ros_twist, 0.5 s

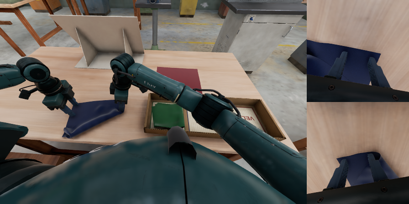R 393 211 17, -6 22 -97, -97 -26 0, 42. L 330 414 17, 1 -3 -100, 95 31 0, 45. Base. Head 10 52. Camera 103 13 441, 61 11 -79, 17 -98 0

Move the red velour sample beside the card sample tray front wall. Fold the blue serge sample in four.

right_twist: {linear: {x: -0.003, y: 0.002, z: -0.010}, angular: {x: -0.01, y: 0.01, z: 0.00}}
right_gripper: {position: 0.042}
left_twist: {linear: {x: 0.000, y: 0.000, z: -0.015}, angular: {x: -0.02, y: 0.01, z: -0.02}}
left_gripper: {position: 0.045}
cmd_vel: {linear: {x: 0.000, y: 0.000}, angular: {z: 0.000}}
head: {pan: 0.00, tilt: 0.00}
